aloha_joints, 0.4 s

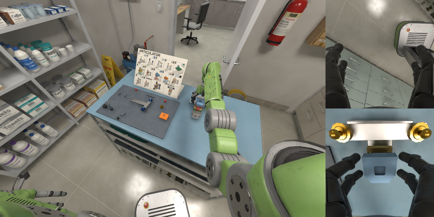R joints 17 29 55 19 134 128 -121, 616 -367 87, 1 -1 -100, -53 -85 0, 68, tips 18 -42 146, 18 42 146, -18 42 146, -18 -43 146. L joints 66 -51 91 78 106 163 131, 202 462 86, 0 0 -100, 0 -100 0, 126, tips 18 74 147, 18 -74 147, -18 -74 147, -18 74 147. Torso joints 752. Base. Head -10 50. Camera 109 -14 694, 63 -11 -77, -17 -98 0
[1.144, -0.896, 1.592, 1.361, 1.857, 2.850, 2.284, 1.00, 0.018, 0.074, 0.147, 0.018, -0.074, 0.147, -0.018, -0.074, 0.147, -0.018, 0.074, 0.147, 0.304, 0.502, 0.953, 0.340, 2.340, 2.232, -2.113, 0.54, 0.018, -0.042, 0.146, 0.018, 0.042, 0.146, -0.018, 0.042, 0.146, -0.018, -0.043, 0.146, 0.752, 0.000, 0.000, 0.000, -0.174, 0.877]

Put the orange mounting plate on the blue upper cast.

[1.146, -0.896, 1.592, 1.360, 1.858, 2.849, 2.283, 1.00, 0.018, 0.074, 0.147, 0.018, -0.074, 0.147, -0.018, -0.074, 0.147, -0.018, 0.074, 0.147, 0.278, 0.455, 1.113, 0.302, 2.254, 2.362, -2.172, 0.54, 0.018, -0.042, 0.146, 0.018, 0.042, 0.146, -0.018, 0.042, 0.146, -0.018, -0.043, 0.146, 0.752, 0.000, 0.000, 0.000, -0.173, 0.877]
